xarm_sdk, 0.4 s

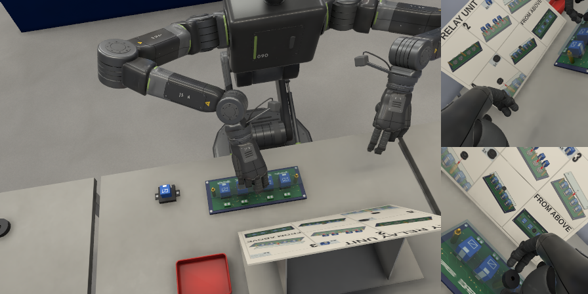R 514 -146 73, 0 0 -100, 98 21 0, 31, tips 15 24 124, 24 70 126, 6 70 125, -10 40 66, -22 39 59. L 471 184 123, 0 -1 -100, -91 42 0, 67, tips 15 -6 124, 24 -88 125, 6 -88 125, -10 -40 66, -21 -39 60. Base. Camera 940 -234 923, -54 1 -84, 14 99 -8
right.set_servo_cartesian([514.3, -145.9, 73.2, -179.7, 0.0, 102.2])
right.set_gripper_position(279)
right.move_thumb(15.3, 23.6, 124.1)
right.move_index(24.1, 69.9, 125.5)
right.move_middle(5.9, 70.2, 125.5)
right.move_ring(-10.0, 40.2, 65.8)
right.move_little(-21.5, 38.6, 58.8)
left.set_servo_cartesian([471.5, 183.8, 122.6, -179.9, -0.3, -114.8])
left.set_gripper_position(597)
left.move_thumb(15.3, -5.7, 124.3)
left.move_index(23.8, -88.1, 125.4)
left.move_middle(5.8, -88.1, 125.3)
left.move_ring(-9.7, -40.5, 66.4)
left.move_little(-21.5, -38.9, 59.7)
base.move(0.0, 0.0, 0.0)

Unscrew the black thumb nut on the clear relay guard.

right.set_servo_cartesian([515.4, -145.2, 74.1, -180.0, 0.4, 49.9])
right.set_gripper_position(283)
right.move_thumb(14.9, 23.3, 123.6)
right.move_index(24.0, 70.0, 125.5)
right.move_middle(5.9, 70.2, 125.4)
right.move_ring(-10.1, 40.4, 65.5)
right.move_little(-21.3, 38.7, 59.2)
left.set_servo_cartesian([471.5, 184.1, 122.9, -179.8, -0.3, -114.8])
left.set_gripper_position(596)
left.move_thumb(15.4, -5.4, 124.3)
left.move_index(23.7, -88.2, 125.3)
left.move_middle(5.8, -87.9, 125.3)
left.move_ring(-9.8, -40.6, 66.2)
left.move_little(-21.4, -38.9, 59.7)
base.move(0.0, -0.1, 0.0)
